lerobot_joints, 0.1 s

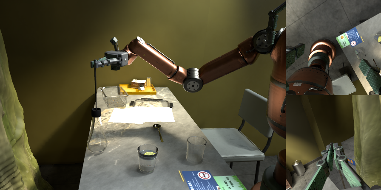R joints 11 50 49 82 96 -61 -50, 590 -747 1140, 98 21 -1, 21 -98 0, 5. L joints 107 26 -49 88 107 -115 92, 505 -75 1271, 0 0 -100, 0 -100 0, 138. Torso joints 418. Camera 1224 -25 1329, -76 -57 -31, -61 79 4
{"right_j1.pos": 10.8, "right_j2.pos": 49.8, "right_j3.pos": 48.8, "right_j4.pos": 82.1, "right_j5.pos": 96.0, "right_j6.pos": -61.2, "right_j7.pos": -49.8, "right_grip.pos": 3, "left_j1.pos": 106.9, "left_j2.pos": 26.4, "left_j3.pos": -49.2, "left_j4.pos": 88.3, "left_j5.pos": 106.9, "left_j6.pos": -115.0, "left_j7.pos": 91.7, "left_grip.pos": 100, "t1.pos": 418.1}

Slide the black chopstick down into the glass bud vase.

{"right_j1.pos": 10.4, "right_j2.pos": 48.1, "right_j3.pos": 49.0, "right_j4.pos": 81.1, "right_j5.pos": 96.4, "right_j6.pos": -61.3, "right_j7.pos": -52.5, "right_grip.pos": 0, "left_j1.pos": 106.9, "left_j2.pos": 26.4, "left_j3.pos": -49.2, "left_j4.pos": 88.3, "left_j5.pos": 106.9, "left_j6.pos": -115.0, "left_j7.pos": 91.7, "left_grip.pos": 100, "t1.pos": 418.1}
